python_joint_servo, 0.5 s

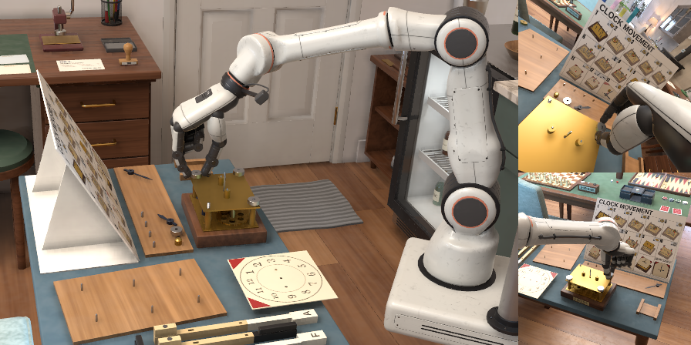R joints -3 6 102 11 47 -51, 644 105 104, -1 0 -100, 88 47 -1, 6, tips 20 47 176, 23 87 178, 9 62 93, -14 58 82, -30 58 74. Torso joints 345. Base. Camera 70 1614 913, 25 -86 -45, -95 -31 7
arm.servo_j([-0.050, 0.112, 1.786, 0.193, 0.813, -0.887])
arm.gripper.move(0.006)
arm.move_thumb(0.020, 0.047, 0.176)
arm.move_index(0.023, 0.087, 0.178)
arm.move_middle(0.009, 0.062, 0.093)
arm.move_ring(-0.014, 0.058, 0.082)
arm.move_little(-0.030, 0.058, 0.074)
torso.move(0.345)
base.move(0.000, 0.000, 0.000)

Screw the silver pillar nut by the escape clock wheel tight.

arm.servo_j([-0.125, 0.070, 1.841, -0.105, 0.701, -0.293])
arm.gripper.move(0.000)
arm.move_thumb(0.024, 0.066, 0.170)
arm.move_index(0.026, 0.065, 0.171)
arm.move_middle(0.010, 0.064, 0.089)
arm.move_ring(-0.015, 0.061, 0.079)
arm.move_little(-0.031, 0.060, 0.072)
